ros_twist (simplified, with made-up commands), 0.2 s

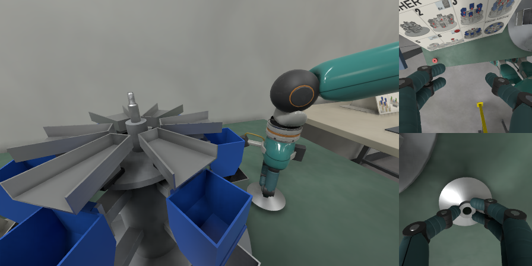R 392 -269 35, 2 -3 -100, 71 -70 4, 14, tips 0 -16 144, 12 15 145, -12 16 145. L 303 412 389, 0 0 -100, -19 -98 0, 59, tips 0 39 145, 12 -38 147, -12 -38 146. Base. Head -18 26. Camera 195 -28 313, 86 -28 -44, -31 -95 0

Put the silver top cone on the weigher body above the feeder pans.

right_twist: {linear: {x: -0.003, y: 0.002, z: 0.157}, angular: {x: 0.02, y: -0.02, z: 0.09}}
right_gripper: {position: 0.000}
right_thumb: {thumb_x: 0.000, thumb_y: 0.000, thumb_z: 0.000}
right_index: {index_x: 0.000, index_y: 0.000, index_z: 0.000}
right_middle: {middle_x: 0.000, middle_y: 0.000, middle_z: 0.000}
left_twist: {linear: {x: 0.000, y: 0.000, z: 0.000}, angular: {x: 0.00, y: 0.00, z: 0.00}}
left_gripper: {position: 0.059}
left_thumb: {thumb_x: 0.000, thumb_y: 0.000, thumb_z: 0.000}
left_index: {index_x: 0.000, index_y: 0.000, index_z: 0.000}
left_middle: {middle_x: 0.000, middle_y: 0.000, middle_z: 0.000}
cmd_vel: {linear: {x: 0.000, y: 0.000}, angular: {z: 0.00}}
head: {pan: 0.00, tilt: 0.00}
